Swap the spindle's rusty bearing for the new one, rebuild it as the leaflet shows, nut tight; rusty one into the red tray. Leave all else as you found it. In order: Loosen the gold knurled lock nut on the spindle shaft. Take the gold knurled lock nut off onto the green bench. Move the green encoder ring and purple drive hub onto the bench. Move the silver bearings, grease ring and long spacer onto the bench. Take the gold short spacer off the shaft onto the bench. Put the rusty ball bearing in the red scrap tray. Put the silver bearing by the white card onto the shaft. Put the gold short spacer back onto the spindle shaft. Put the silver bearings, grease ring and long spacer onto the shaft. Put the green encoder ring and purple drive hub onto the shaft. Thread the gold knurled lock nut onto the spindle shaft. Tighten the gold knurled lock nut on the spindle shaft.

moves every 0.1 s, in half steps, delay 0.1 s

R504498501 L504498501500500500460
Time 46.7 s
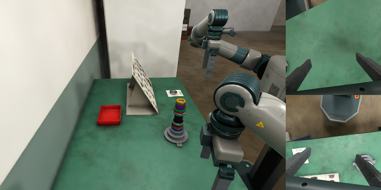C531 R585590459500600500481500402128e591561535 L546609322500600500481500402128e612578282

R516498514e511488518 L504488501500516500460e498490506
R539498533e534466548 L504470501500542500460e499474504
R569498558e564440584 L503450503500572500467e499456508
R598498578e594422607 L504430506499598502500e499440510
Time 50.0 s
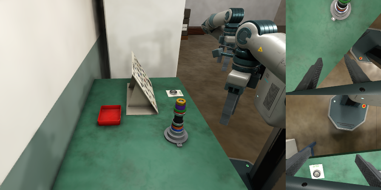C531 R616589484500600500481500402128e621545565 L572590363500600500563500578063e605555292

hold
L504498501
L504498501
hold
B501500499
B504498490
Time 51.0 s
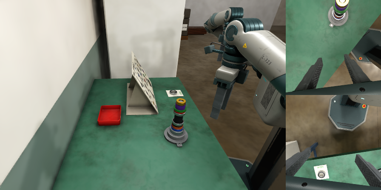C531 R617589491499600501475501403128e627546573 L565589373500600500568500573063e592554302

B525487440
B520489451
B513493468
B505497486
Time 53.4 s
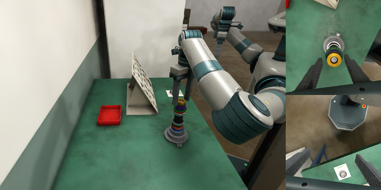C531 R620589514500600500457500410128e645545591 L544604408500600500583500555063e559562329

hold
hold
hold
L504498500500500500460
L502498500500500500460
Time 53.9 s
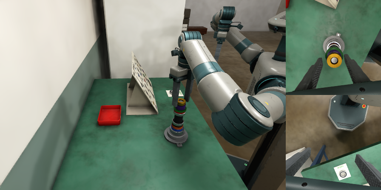C531 R620589514500600500457500410128e645545591 L543605408500600500583500555063e559562329

L502498500500500500460
L498498498500500502460
hold
hold
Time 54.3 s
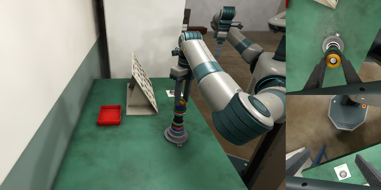C531 R620589514500600500457500410128e645545591 L544605408501600500584500555042e559562329

L498498498500482502500e502494500
L498498498500448502500
L498498498500406502500e508484497
L500498498500374502500
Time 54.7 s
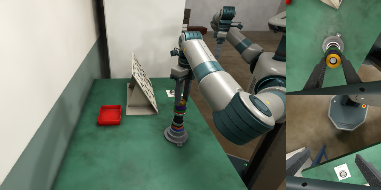C531 R620589514500600500457500410128e645545591 L544605408500600500575500566042e559562329

L500498498500356502500
L500496500500350500500e506484500
L500496500500348500500
L500496498500346500500e510478499
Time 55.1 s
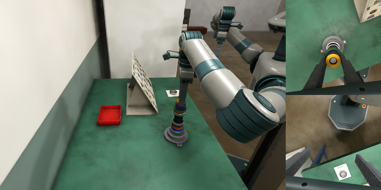C531 R620589514500600500457500410128e645545591 L545605409500600500507500600042e560560328

L502496498500346500500
L502496498498346500500
L502496498498346500500e508478503
L502496496498348500500
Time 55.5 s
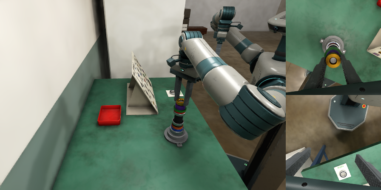C531 R620589514500600500457500410128e645545591 L545605409500600501437500578042e562557328

L502496496500348500500
L502496496500348500500e510478501
L502496496500346500500
L502496496500346500500
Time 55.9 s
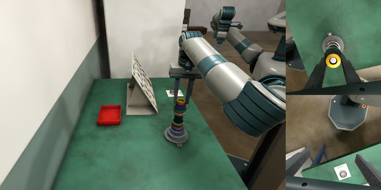C531 R620589514500600500457500410128e645545591 L545605410499600501400500493042e563554328

L502494496500346498500e510476503
L502494496500348498500
L504494496500348498500e512474503
L504494496500346498500
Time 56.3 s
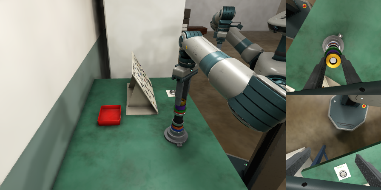C531 R620589514500600500457500410128e645545591 L544605410499600501440500420042e565550327

L504494496500346498500e514472503
L506494496500346498500
L506494496500348500500
L504494498500346500500e516470503
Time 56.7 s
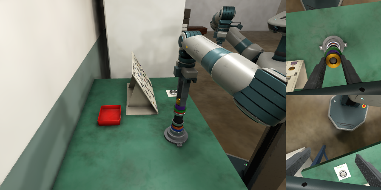C531 R620589514500600500457500410128e645545591 L544605409499600500521500402042e567546328

L504494498502344500500
L504494498502368500500
L504494498500414500500
hold
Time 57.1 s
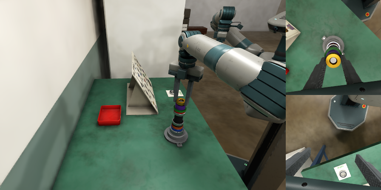C531 R620589514500600500457500410128e645545591 L544605409500600500585500448042e570542328

hold
hold
hold
L504494498500534500514
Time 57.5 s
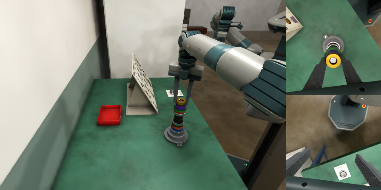C531 R620589514500600500457500410128e645545591 L544604409500600500590500457042e570542328

L504494498500572500511
L504494500500612500500
L502498500500634500500
L502500502500646500500e482524503
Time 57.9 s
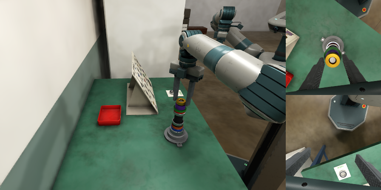C531 R620589514500600500457500410128e645545591 L544604409500600500566500425053e569544328

L502500502500650500500
L504498500500650500500
L504498500500650502500e486520503
L504498500500652502500
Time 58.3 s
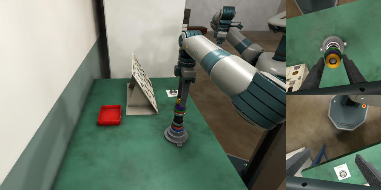C531 R620589514500600500457500410128e645545591 L544604409500600500488500401053e566548327

L502498500500652502500
L502498500498652500500e488516505
L502498500498650500500
L502498500498652500500
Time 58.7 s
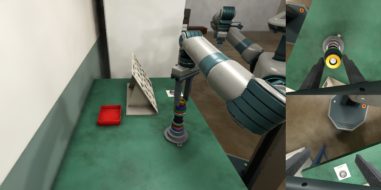C531 R620589514500600500457500410128e645545591 L544604409500600501417500444053e564552327

L504498500500652500500e488518503
L504498500500652500500
L504498500500650500500
L504498500500650502500e490514505
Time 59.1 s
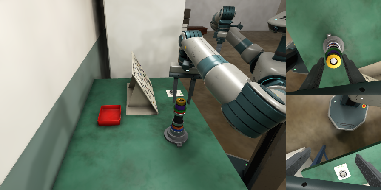C531 R620589514500600500457500410128e645545591 L545604409500600500403500526053e563555328

L502500502500652502500
L502498502500652502500
L502498500500652500500e490514505
L502498500500652500500
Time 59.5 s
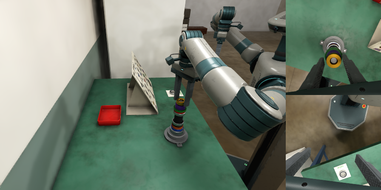C531 R620589514500600500457500410128e645545591 L545604409500600500456500590053e561558328

L502498500500652500500
L504498500500652500500e492514503
L504498500500650500500
L504498500500646500500
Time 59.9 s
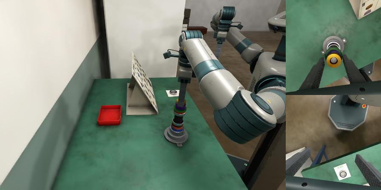C531 R620589514500600500457500410128e645545591 L544604408500600500539500592053e560560329

L504498500500608500500
L502498500500562500500
hold
hold
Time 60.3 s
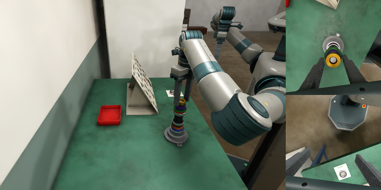C531 R620589514500600500457500410128e645545591 L544604408500600500583500556053e558563329

hold
hold
L504498502500464502460e502492500
L504498502500428500460
L504498500500388500460
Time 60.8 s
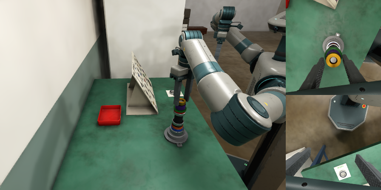C531 R620589514500600500457500410128e645545591 L544604408500600500582500557042e558563329

L504496500500366500500e508482499
L504496500500354500500
L504496500500350500500
L504496500500348500500e508480501
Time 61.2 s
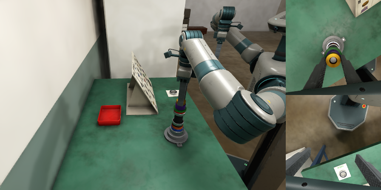C531 R620589514500600500457500410128e645545591 L545604408500600500527500596042e560560329

L504496500500348500500
L504496500500348500500
L504496500500348500500e508480501
L504496500500348500500
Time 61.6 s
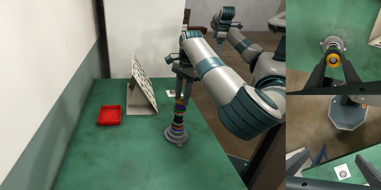C531 R620589514500600500457500410128e645545591 L545604409500600500454500589042e561557328

L504496498500348500500
L504496498500348500500e510478501
L504496498500350500500
L504496498500350500500
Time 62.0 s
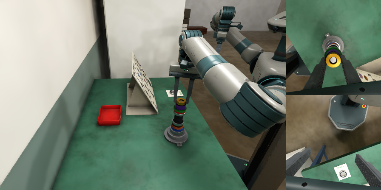C531 R620589514500600500457500410128e645545591 L545604410500600500401500513042e563555328

L506496498500348500500e510478501
L506496498500348500500
L506496498500348500500
L508496499500348498500e512476503
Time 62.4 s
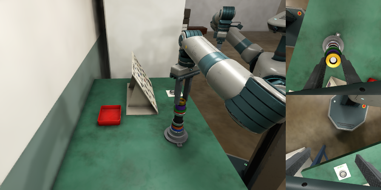C531 R620589514500600500457500410128e645545591 L544604410499600500425500434042e565551328

L508496499500348498500e512474503
L508496501500348498500e514470503
L508496501500350498500e512474503
L508496501502348498500e514474503
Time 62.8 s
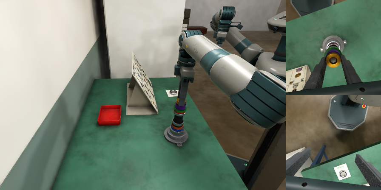C531 R620589514500600500457500410128e645545591 L544604409499600500501500400042e567547328

L508496501502346500500e514474503
L508496503502352500500e514474503
L508496503502392500500e510480503
L508496503502440500500
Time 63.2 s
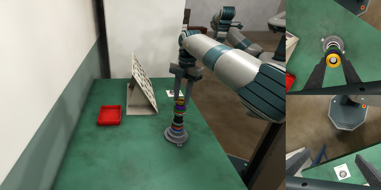C531 R620589514500600500457500410128e645545591 L544604409499600499576500435042e569543328

hold
hold
hold
hold
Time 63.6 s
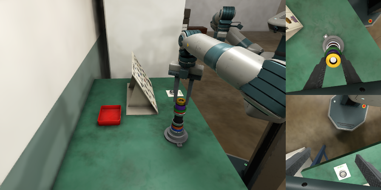C531 R620589514500600500457500410128e645545591 L544604409500600499591500457042e570541328

L506496502500536500514e484524501
L506496502500574500511
L504498502500614500500
L502500502500634500500
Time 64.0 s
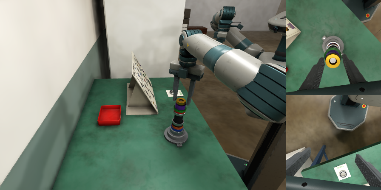C531 R620589514500600500457500410128e645545591 L544603409500600499579500438053e569544328

L500500502500640500500e484524501
L502498500500638500500
L502498500500638500500e492510501
L504498500500642500500
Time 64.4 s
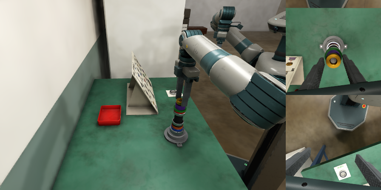C531 R620589514500600500457500410128e645545591 L544604409499600500513500401053e566549328

L504498500500648500500e492510503
L504498500500650500500
L504498500500650500500
L504498500498650500500e486518505
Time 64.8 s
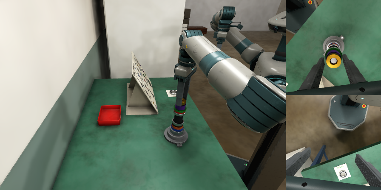C531 R620589514500600500457500410128e645545591 L545604409500600501436500423053e565551328

L502498500498652500500
L502498502500652502500e490514503
L502498502500652500500
L502498500500652500500
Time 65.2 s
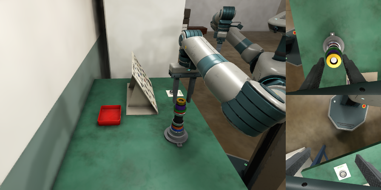C531 R620589514500600500457500410128e645545591 L545604409500600500401500488053e563554328

L502498500500652500500e488518505
L502498500500652502500
L502498500500650502500
L504498500500650502500e489514507
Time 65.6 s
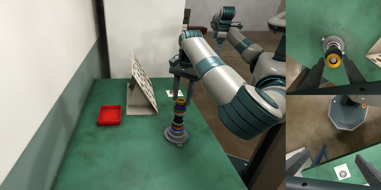C531 R620589514500600500457500410128e645545591 L545604409500600500433500574053e561557329

L504500500500650500500
L504498500500652500500e492512505
L504498500500652500500
L504498502500652500500
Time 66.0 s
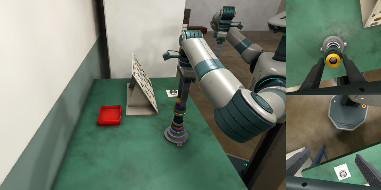C531 R620589514500600500457500410128e645545591 L545604409500600500512500599053e560560329

L502498502500650500500e489514507
L502498502500622500500
L502498500500576500500
hold
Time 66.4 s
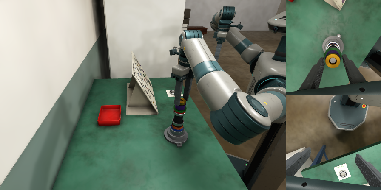C531 R620589514500600500457500410128e645545591 L544604409500600500579500562053e558562330

hold
hold
hold
L502498500500464500460
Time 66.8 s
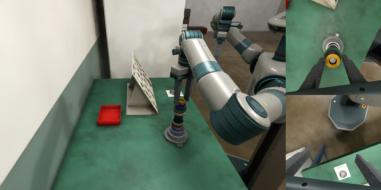C531 R620589514500600500457500410128e645545591 L544604409500600500584500555053e558563330

L502498500500426500460
L506496500500388500460e506484498
L506496500500366500490
L504496500500354500490
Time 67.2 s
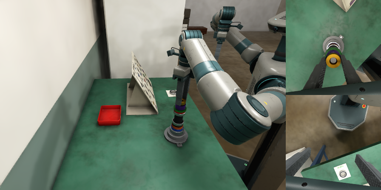C531 R620589514500600500457500410128e645545591 L544604409500600500555500583042e558562330

L504496500500350500490e508482499
L504496500500348500500
L504496500500348500500
L504496500500348500500e508480499
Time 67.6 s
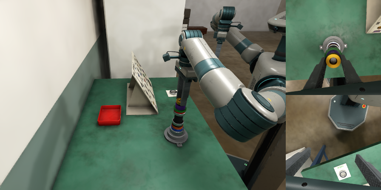C531 R620589514500600500457500410128e645545591 L544604409500600500474500597042e560559329

L504496500500348500500
L504496500500348500500
L504496500500348500500e510478501
L506496500500348500500
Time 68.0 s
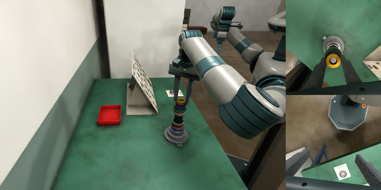C531 R620589514500600500457500410128e645545591 L545604409500600500410500544042e561556328

L506496500500348500500
L506496500500350500500e508482501
L506496500500350500500
L506496500500350500500e510478501
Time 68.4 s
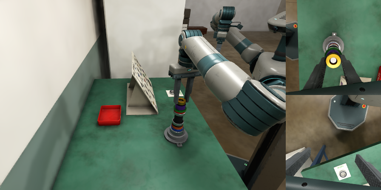C531 R620589514500600500457500410128e645545591 L544604409500600500408500461042e563553328

L506496500500348500500
L506496500500348500500e512476501
L506496500500348500500
L506496500500348500500e512474503
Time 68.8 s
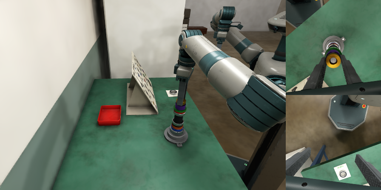C531 R620589514500600500457500410128e645545591 L544604409500600500469500405042e565550328

L506496500500348500500
L506496500500348500500e514472503
L506496500500348500500
L506496500500354500500
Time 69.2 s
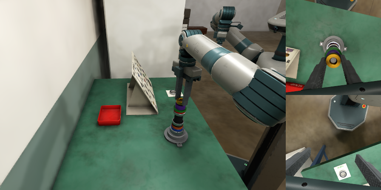C531 R620589514500600500457500410128e645545591 L544604409499600500551500414042e567546328

L506496500500392500500
L506496500500438500500e506486502
hold
hold
